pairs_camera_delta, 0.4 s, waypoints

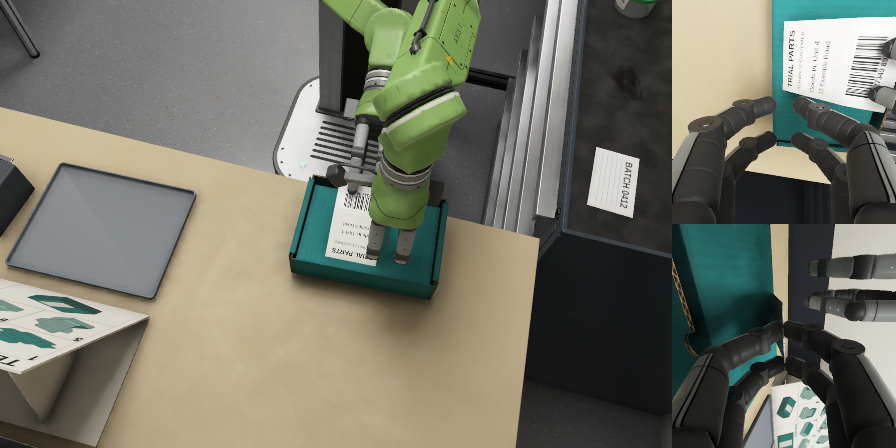R 44 -53 843, -18 97 -19, -4 -20 -98, 0, tips 18 -6 146, 18 5 146, -18 6 146, -18 -5 146. L 73 23 779, -4 56 83, 20 -81 56, 14, tips 19 15 147, 18 -15 146, -18 -14 146, -18 15 147. Base. Camera 841, 2 -47 -88

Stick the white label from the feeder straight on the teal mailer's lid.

R: position x=+1 y=+1 z=+11 rotation rx=+1.8 ry=+0.3 rz=-0.3 thumb thumb_x=+0 thumb_y=+11 thumb_z=-5 index index_x=+0 index_y=-13 index_z=-6 middle middle_x=+0 middle_y=-13 middle_z=-7 ring ring_x=+0 ring_y=+16 ring_z=-8 | L: position x=-53 y=+6 z=+13 rotation rx=+1.6 ry=+0.3 rz=-0.1 grip=+1 thumb thumb_x=+0 thumb_y=+0 thumb_z=+0 index index_x=+0 index_y=+0 index_z=+0 middle middle_x=+0 middle_y=-1 middle_z=+0 ring ring_x=+0 ring_y=+0 ring_z=+0 | base forward=+0 left=+0 turn_left=+0.0
